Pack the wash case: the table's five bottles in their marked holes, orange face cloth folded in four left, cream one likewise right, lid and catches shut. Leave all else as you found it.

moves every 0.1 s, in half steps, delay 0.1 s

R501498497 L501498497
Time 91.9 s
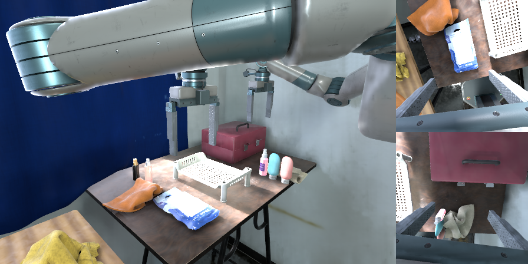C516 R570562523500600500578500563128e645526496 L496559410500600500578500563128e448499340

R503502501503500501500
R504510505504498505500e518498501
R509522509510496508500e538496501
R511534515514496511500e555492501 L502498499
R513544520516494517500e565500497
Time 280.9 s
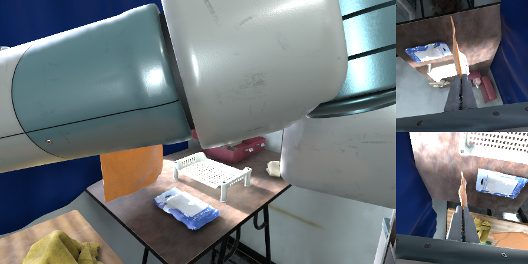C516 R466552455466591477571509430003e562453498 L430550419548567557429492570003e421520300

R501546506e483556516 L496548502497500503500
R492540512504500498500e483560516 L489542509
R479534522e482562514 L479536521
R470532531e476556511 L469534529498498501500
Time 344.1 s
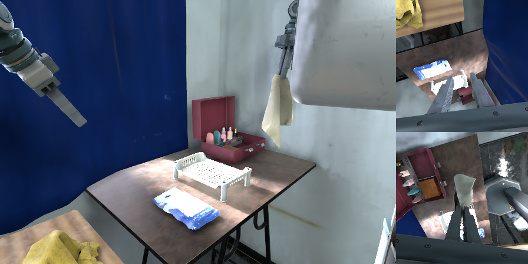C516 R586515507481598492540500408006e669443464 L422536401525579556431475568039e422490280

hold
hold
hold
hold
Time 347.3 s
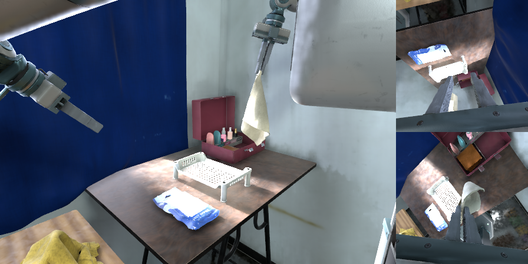C516 R557509492477597500597523503006e657451479 L429542409542566562428483567043e425501285

R459492477503456503500 L509506509503500492504
R459494477503456503500 L509506509503500492500
R459494477502456504500 L508506507503500492500
R460494474502456504500 L510506507503502492500
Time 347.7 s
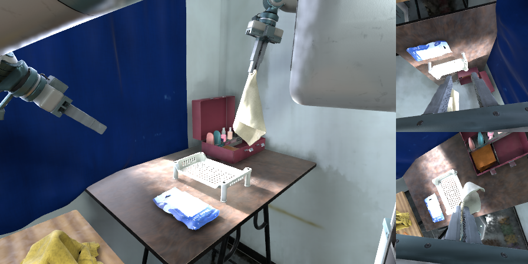C516 R550508489476597496593524527006e651453484 L430543411546563563428485568047e426504287

R461494476502456504500 L511504506506502493500
R462494478502458504500 L511504506506502493500
R473494484501470502500 L506504504502500495503
L503502501501500497500
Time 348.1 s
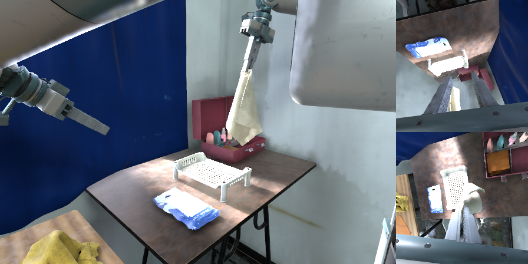C516 R544508486476597491583526549006e645456490 L431544412549559564428486568047e427506289

L501498497500500500495
L503498497
hold
hold
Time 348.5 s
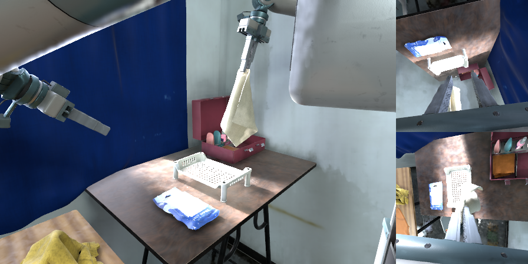C516 R542508485476597489579526555006e642457491 L432545413550559564428487568045e427507289

hold
hold
hold
hold
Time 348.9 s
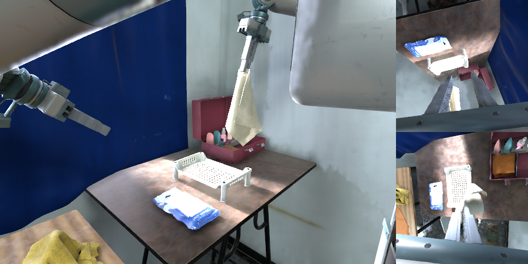C516 R542508485476596489579526555006e642457491 L432545413550559564428487568045e427507289

L502498495
hold
hold
L500498496
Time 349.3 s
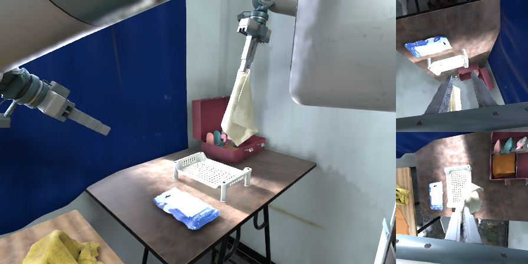C516 R542508485476596489579526555006e642457491 L432545412550559564428487568045e427507289

hold
hold
hold
hold
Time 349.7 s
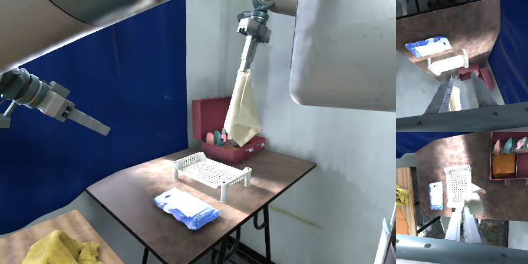C516 R542508485476596489579526555006e642457491 L432545412550559564428487568045e427507289

hold
hold
hold
hold
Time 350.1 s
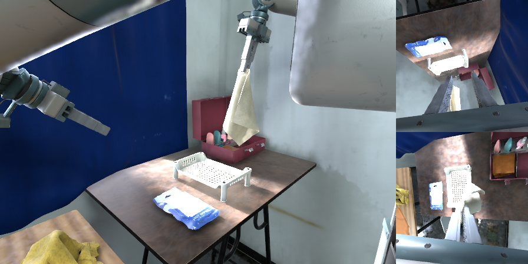C516 R542508485476596489579526555006e642457491 L432545412550559564428487568045e427507289

R489498494503486501500 L503500501503500497500
R475496489505472502500 L504500505504500494500
R465496485505462502500 L508502507505500491500
R459494481503458503500 L508504507505500491504
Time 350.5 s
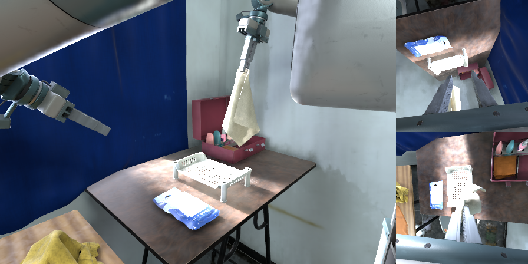C516 R541508484476597489576526560006e640458493 L432545413550558564428487568045e427507289

R458494479503456503500 L508506507503502492500
R459494477503456503500 L510506507503502492500
R458494475504456505500e439516530 L510504508503502492497
R456494476505456506500e438514528 L510506507503500492500
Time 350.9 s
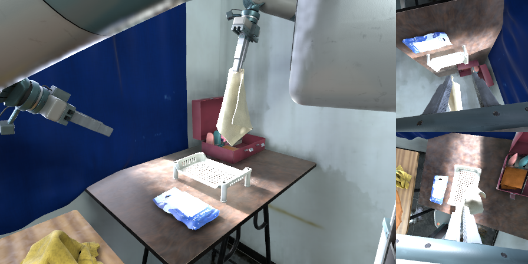C516 R534507482478596485561525575006e631461498 L433546414553554565428489568049e428510291

R452494476506456508500e437514526 L510506507505500491500
R450496476506458508500e435518527 L510508507505500491500
R448496477509458509500e436516524 L508506507506500493500
R448498477509458509500 L509504509504502494500
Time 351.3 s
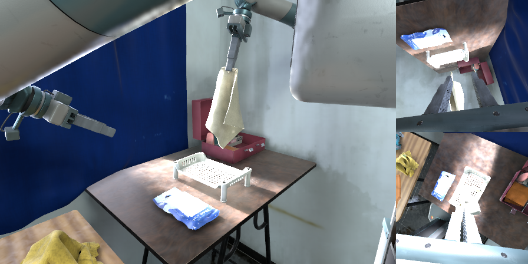C516 R526507478479596482537525590006e622463502 L435547416556550566427492568046e430512293

R448498477509458509500 L510504508504502494505
R447498475508458512500 L510504508503502492500
R447498475508458512500 L510506507503500492496
R447496475508458512500 L510504507505500491500
